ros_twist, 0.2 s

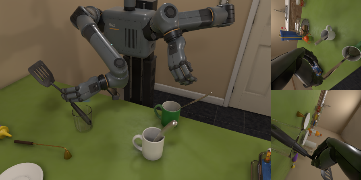R 623 6 156, 18 -94 -28, 98 14 14, 4, tips 16 36 124, 24 56 125, 6 58 124, -13 56 121. L 460 436 272, -33 60 -73, -93 -9 34, 45, tips 17 -16 123, 26 -77 124, 6 -78 124, -15 -78 121. Camera 1158 544 628, -78 -35 -53, -42 91 2

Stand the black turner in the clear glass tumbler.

right_twist: {linear: {x: 0.000, y: 0.000, z: 0.000}, angular: {x: 0.00, y: 0.00, z: 0.00}}
right_gripper: {position: 0.000}
right_thumb: {thumb_x: -0.005, thumb_y: -0.020, thumb_z: 0.005}
right_index: {index_x: 0.005, index_y: 0.021, index_z: 0.008}
right_middle: {middle_x: 0.000, middle_y: 0.000, middle_z: 0.000}
right_ring: {ring_x: 0.000, ring_y: 0.000, ring_z: 0.000}
left_twist: {linear: {x: 0.000, y: 0.000, z: 0.000}, angular: {x: 0.00, y: 0.00, z: 0.00}}
left_gripper: {position: 0.045}
left_thumb: {thumb_x: 0.000, thumb_y: 0.000, thumb_z: 0.000}
left_index: {index_x: 0.000, index_y: 0.000, index_z: 0.000}
left_middle: {middle_x: 0.000, middle_y: 0.000, middle_z: 0.000}
left_ring: {ring_x: 0.000, ring_y: 0.000, ring_z: 0.000}
